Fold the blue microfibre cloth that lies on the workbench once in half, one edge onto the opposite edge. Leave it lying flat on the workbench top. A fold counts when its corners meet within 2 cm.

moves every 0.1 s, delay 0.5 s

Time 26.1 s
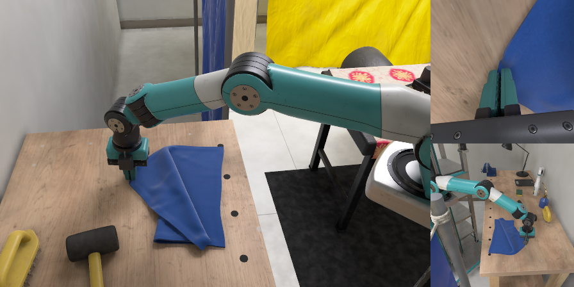C543 R449680412494600501600506502003e519595392

R529466509495486506500
R533472511494485508500
R535477511494484509500
R530486509495487507500
R523492507496490506500
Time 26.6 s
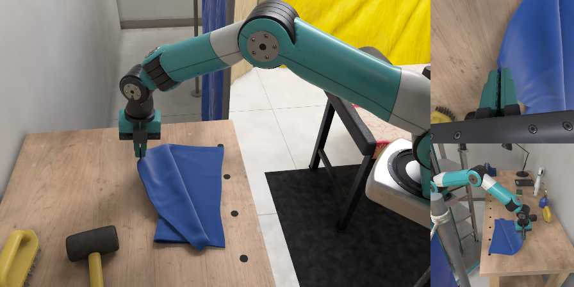C543 R458659416488599493597513521003e528568398

R513497504
hold
R501500499500499500500
hold
hold
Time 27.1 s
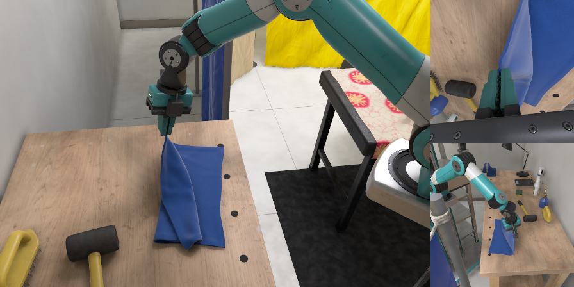C543 R473649421478596480587528541003e540554405

hold
hold
hold
hold
hold
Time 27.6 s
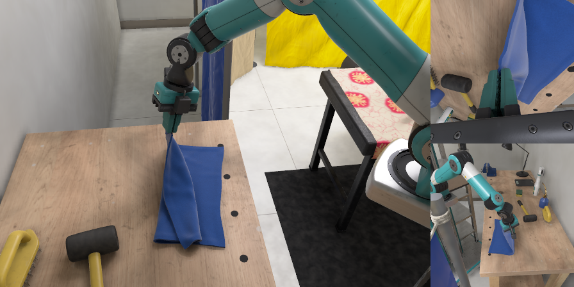C543 R474648421478595479586530543003e541553406

hold
hold
hold
hold
hold
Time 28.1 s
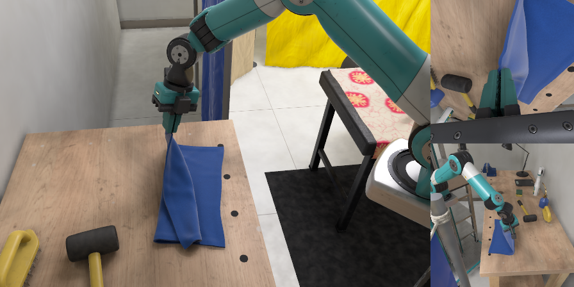C543 R474648421478595479586530542003e541553406

hold
hold
hold
hold
hold
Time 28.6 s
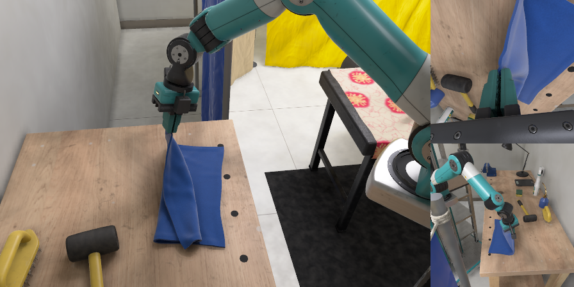C543 R474648421478595479586530542003e541553406

hold
hold
hold
hold
hold
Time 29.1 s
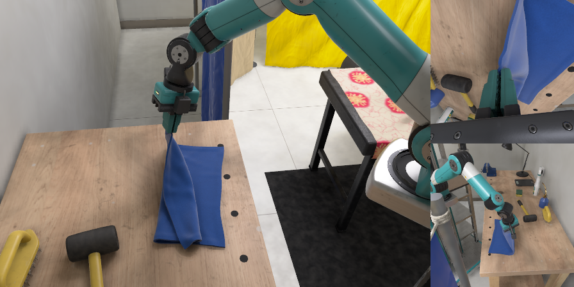C543 R474648421478595479586530542003e541553406

hold
hold
R508501503499498502500
R516503508498496504500
R525506513497494506500
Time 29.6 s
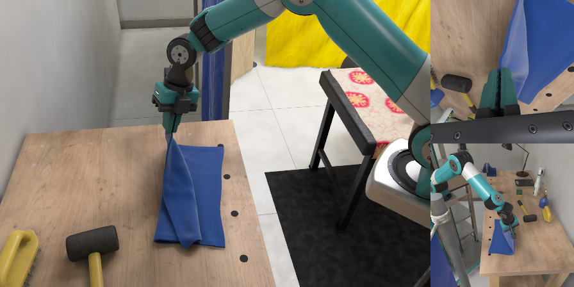C543 R474648421478595479586530542003e541553406

R529511514497492508500
R531517515496491509500
R529523514496492508500
R527527513497493508500
R525530511497493508500
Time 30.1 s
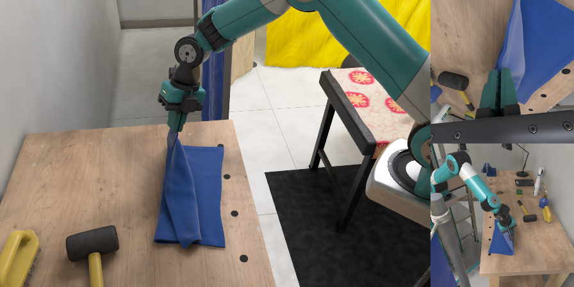C543 R480650424474593475582535546003e545552410

R523532510498493507500
R521533510498494507500
R517529509498495506500
R514524507499496505500
R511519504500498504500
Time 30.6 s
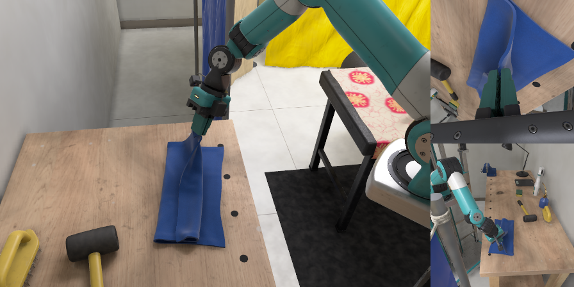C543 R492660431466588466570548553003e550556420

R508513502500499502500
R504507501500499501500
hold
hold
hold
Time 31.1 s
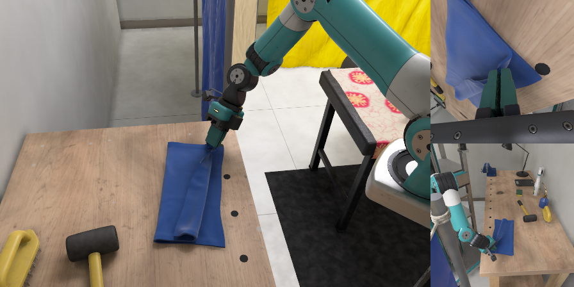C543 R501675436460583460559556558003e553568432

hold
hold
hold
hold
hold
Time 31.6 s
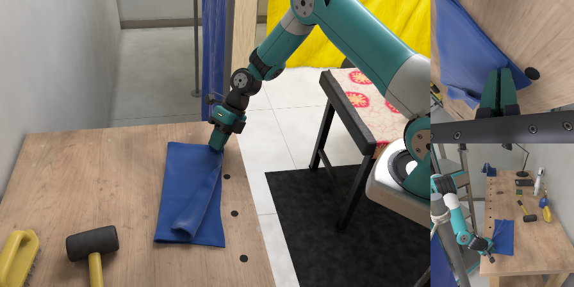C543 R503677436459582460558557558003e554571434

hold
hold
hold
hold
hold
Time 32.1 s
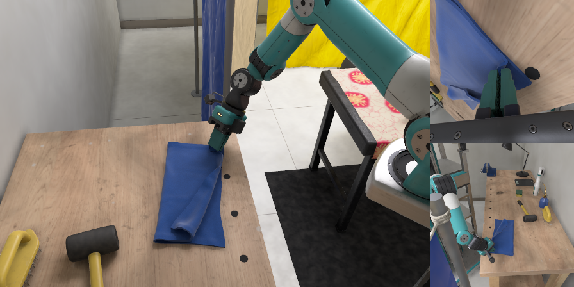C543 R502677436459582460558557558003e554571434

hold
hold
hold
hold
hold
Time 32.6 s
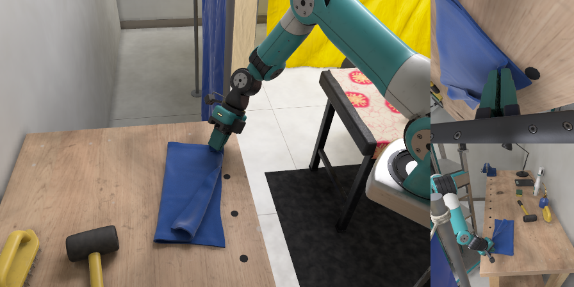C543 R502677436459582460558557558003e554571434

hold
hold
hold
hold
hold
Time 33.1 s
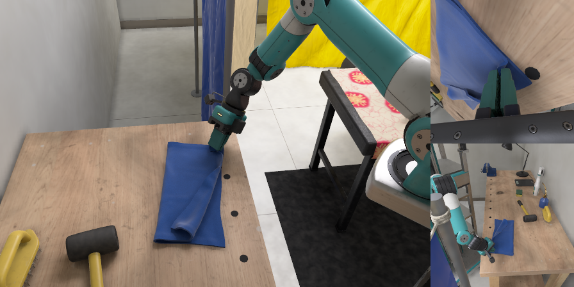C543 R502677436459582460558557558003e554571434

hold
hold
hold
hold
hold
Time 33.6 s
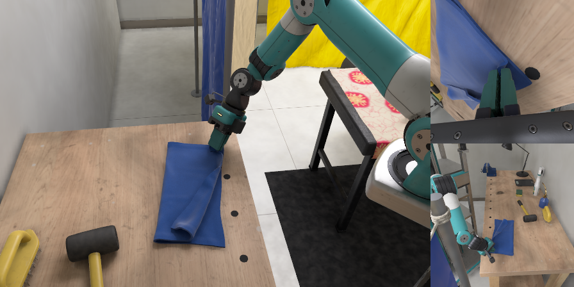C543 R502677436459582460558557558003e554571434

hold
hold
hold
hold
hold
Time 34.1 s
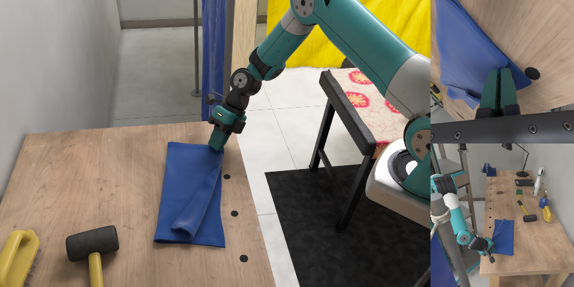C543 R502677436459582460558557558003e554571434

hold
hold
hold
hold
hold
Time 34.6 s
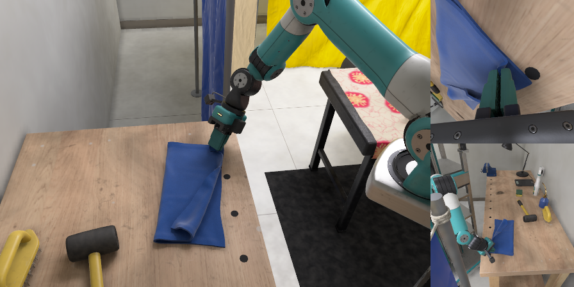C543 R502677436459582460558557558003e554571434

hold
hold
hold
hold
hold
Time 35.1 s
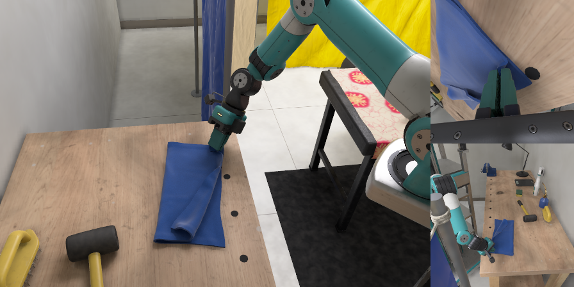C543 R502677436459582460558557558003e554571434

hold
hold
hold
hold
hold
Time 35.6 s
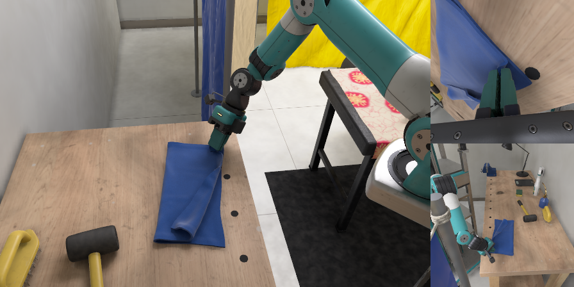C543 R502677436459582460558557558003e554571434

hold
R501500500500500500518
hold
hold
R501500499
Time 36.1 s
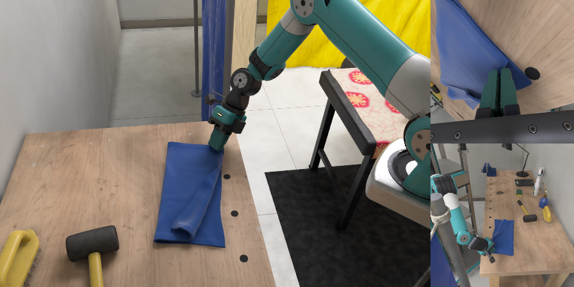C543 R502677436459582460558557558003e554571434

R501499499
R503493502
R506486505500500500504
R508475506501502497500
R507467505502504494500
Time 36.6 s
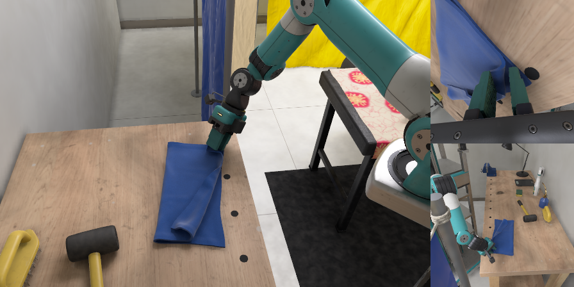C543 R503677436460582460558557558021e554571434

R499464493504510487500
R489468477505517481494
R479478460504522478500
R477488453503525479495
R474495447503526481500
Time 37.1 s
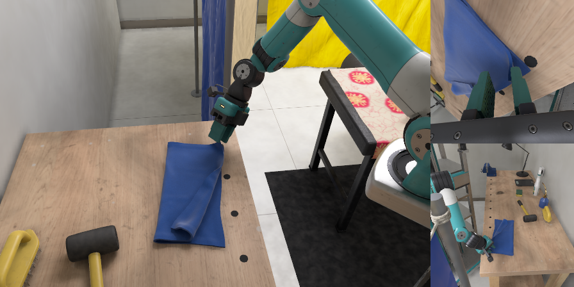C543 R505670438461584461561555557025e556566433

R474498446504527483496
R474502447505527484500
R474503446506528485500
R475509447506528486500
R477516450506526487492
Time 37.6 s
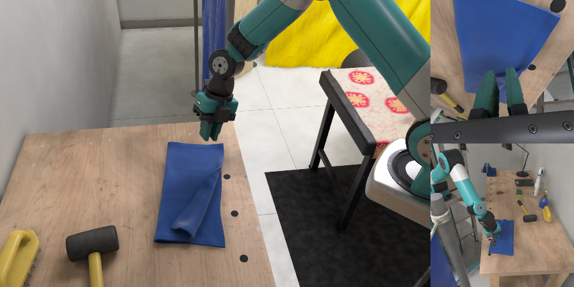C543 R497658422481595477591526533013e549550413

R481523459506521490500
R487527471505515493500
R493526485503509497500
R497522492501504499500
R500513498
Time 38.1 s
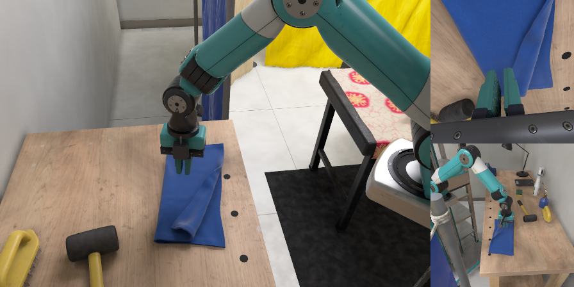C543 R483661395500600492599499487000e536551389

R501506499500500500500
hold
hold
hold
hold
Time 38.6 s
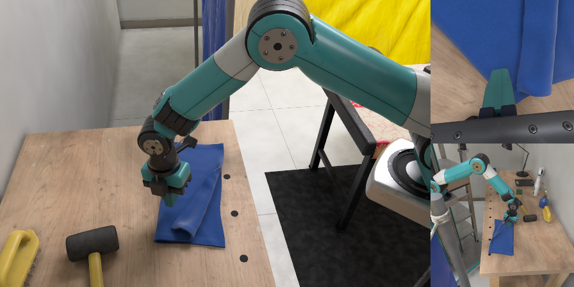C543 R478673384508600497594491467000e526563379

hold
hold
hold
hold
hold
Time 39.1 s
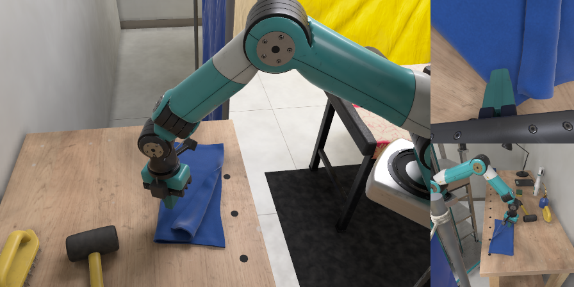C543 R478673384508600497594491467000e525564379

hold
hold
hold
hold
hold
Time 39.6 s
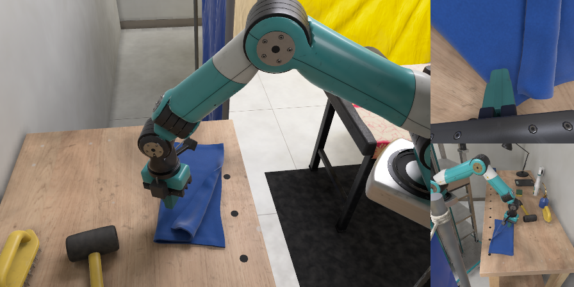C543 R478673384508600497594491467000e525564379

hold
hold
hold
hold
hold
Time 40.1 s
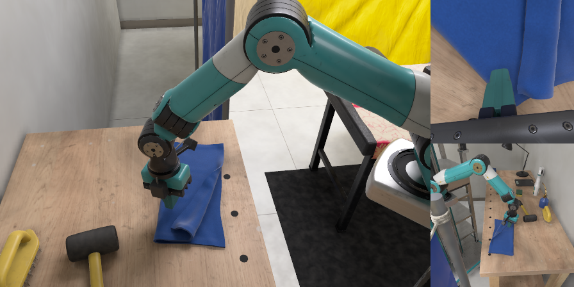C543 R478673384508600497594491467000e525564379

hold
hold
hold
hold
hold
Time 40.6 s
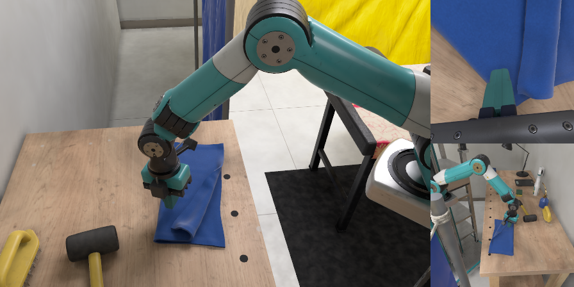C543 R478673384508600497594491467000e525564379

hold
R501507500501500503500
R502514500502500506500
R504515499502500506500
R505510498502500505500
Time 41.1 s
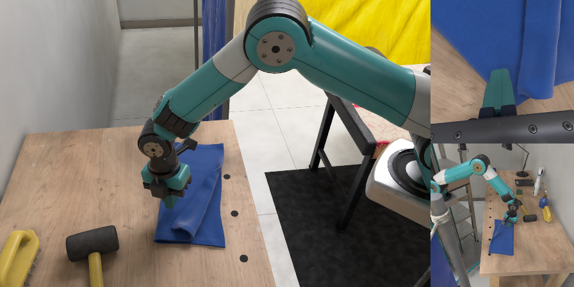C543 R478673384508600497594491467000e525564379

R509506496
R515502494
R520500493
R522499492
R524499491
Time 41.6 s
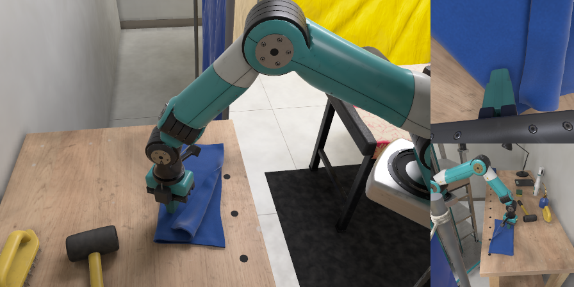C543 R479678384502600499594498467000e525565379

R526498491
R526498491
R525498491
R525497490
R525494491
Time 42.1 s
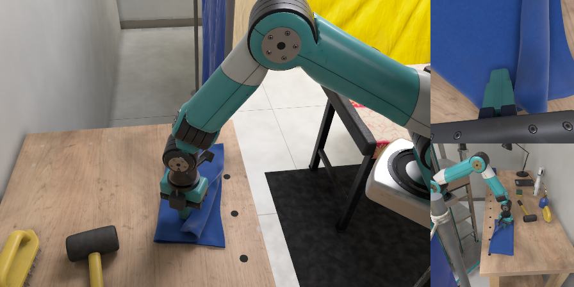C543 R488679381500600500594500467000e527561376

R523488492
R518484494
R510488496
R504496498500500500500
hold
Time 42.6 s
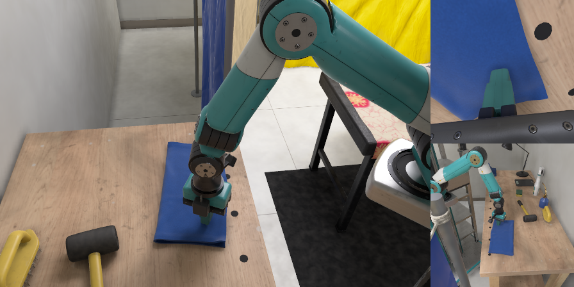C543 R500678377500600500594500467000e529556374

hold
R501500500
hold
hold
hold
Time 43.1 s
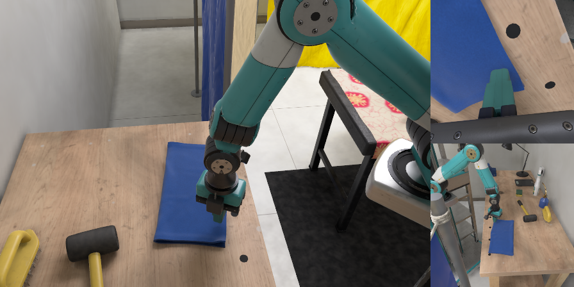C543 R506673374500600500594500467000e534549373

hold
hold
hold
hold
hold
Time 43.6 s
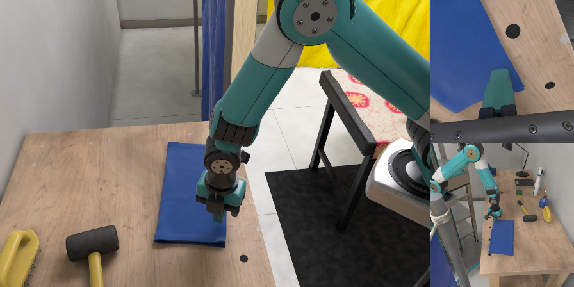C543 R506673375500600500594500467000e534549373

hold
hold
R501500496500505500510
R500500492500510500509
R500501486500516500500
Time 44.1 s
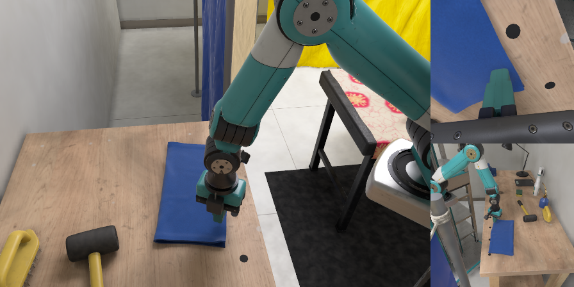C543 R506673375500600500594500467000e534549373

R499503483500521500505
R499507481500524500500
R500511482500522500505
R501513487500515500500
R501513493500508500500
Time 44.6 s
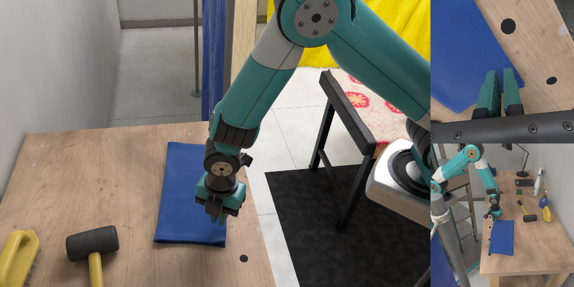C543 R506673372500600500589500455008e534550371

R500511498
R501510499
R501506500500500501500
hold
hold
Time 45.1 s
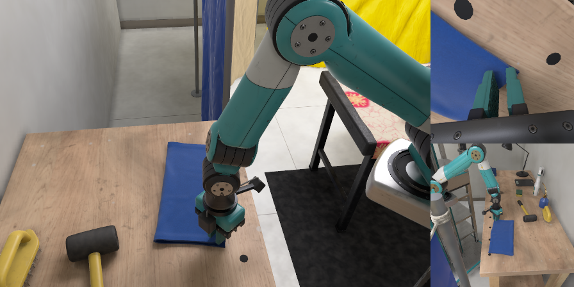C543 R505677365500600500572500430014e531553366

R501500500
R501494500
R501487500
R501479500
R501475500
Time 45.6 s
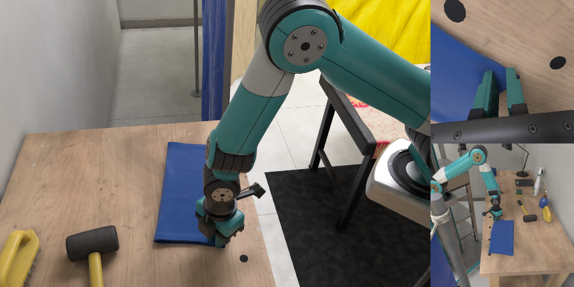C543 R505680364500600500571500429014e529556365

R501483500
R501493499
hold
hold
R500500500
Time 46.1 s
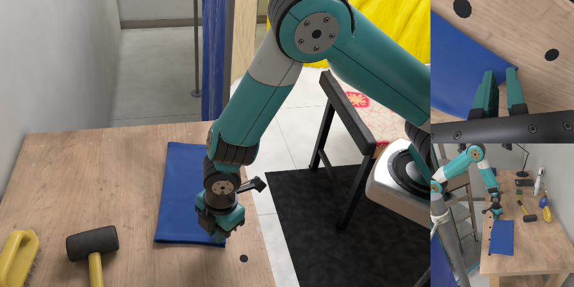C543 R505674364500600500571500429014e532552365

hold
hold
hold
hold
hold
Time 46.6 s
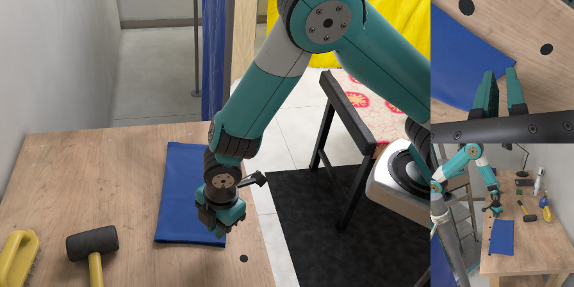C543 R505671364500600500571500429014e535548365

hold
hold
hold
hold
hold
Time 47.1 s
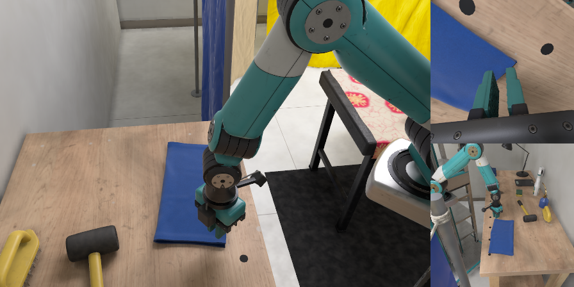C543 R505671364500600500571500429014e535548365

hold
hold
hold
hold
hold
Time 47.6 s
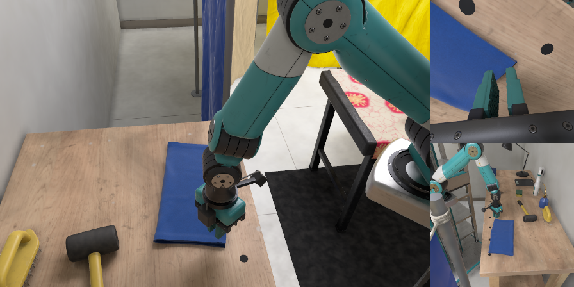C543 R505671364500600500571500429014e535548365

hold
hold
hold
hold
hold
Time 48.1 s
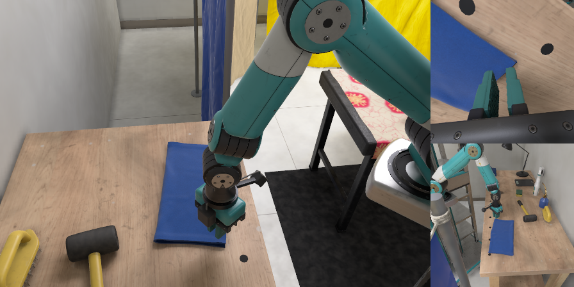C543 R505671364500600500571500429014e535548365

hold
hold
hold
hold
hold
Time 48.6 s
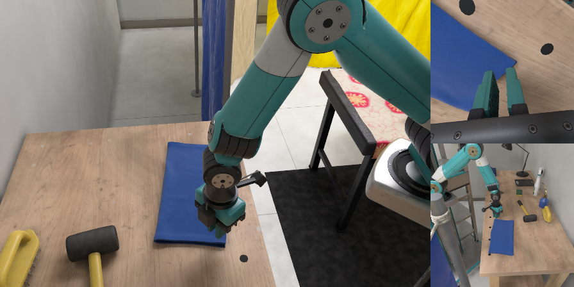C543 R505671364500600500571500429014e535548365

hold
hold
hold
hold
hold
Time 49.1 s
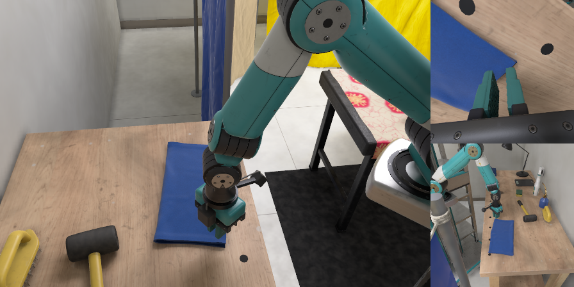C543 R505671364500600500571500429014e535548365

hold
hold
hold
hold
hold
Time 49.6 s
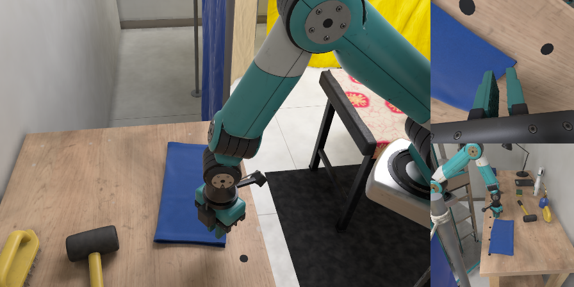C543 R505671364500600500571500429014e535548365

hold
hold
hold
R501499513
R501499529500500500496
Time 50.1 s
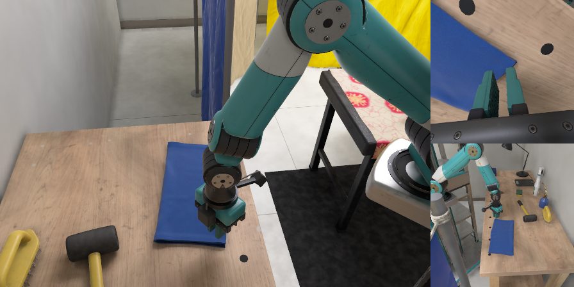C543 R505671364500600500571500429014e535548365

R501498547
R501498559
R502498566
R502499566
R501500568
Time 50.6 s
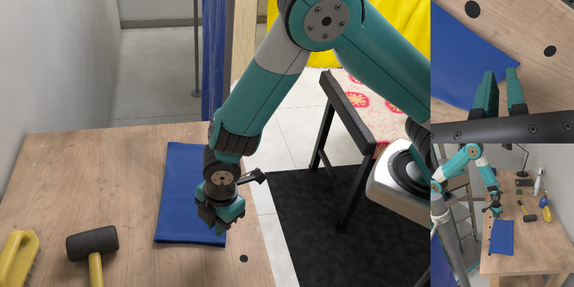C543 R505671368500600500571500429014e535548367

R502502567501500500496
R502504565
R501506563500500500495
R501511557
R502514545
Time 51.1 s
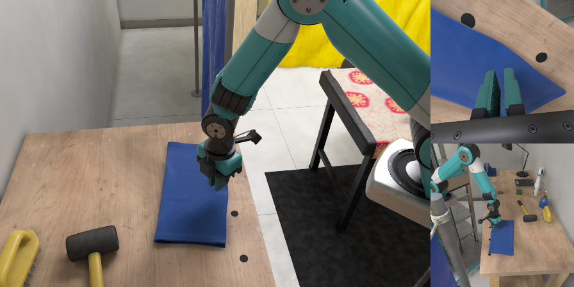C543 R505670403500600499571500429010e538549392

R501516529
R501517517
R500514506
R501510502
R500505500
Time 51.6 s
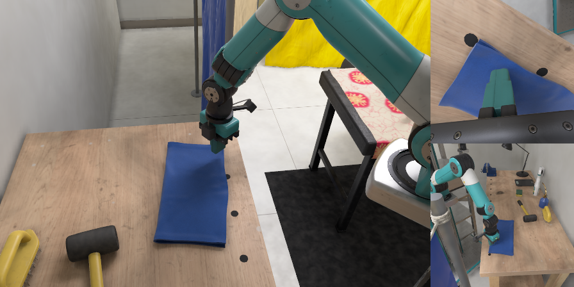C543 R505673431500600499571499430000e540556407

R501503499
hold
hold
hold
hold
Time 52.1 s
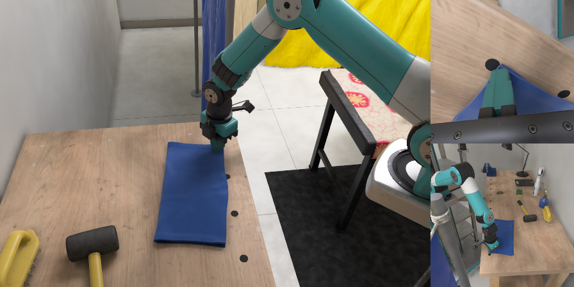C543 R505680438500600500571500430000e539563414

R502493499
R503485498500500500510
R505476496
R509470495500500500525
R516462491
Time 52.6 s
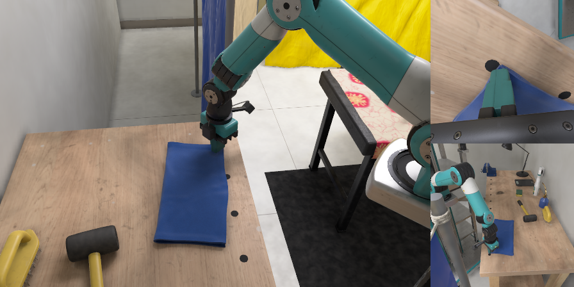C543 R505680438500600500571500430000e539564414

R521457488500500500524
R525456486
R528458485500500500531
R531460484
R532461483500500499521
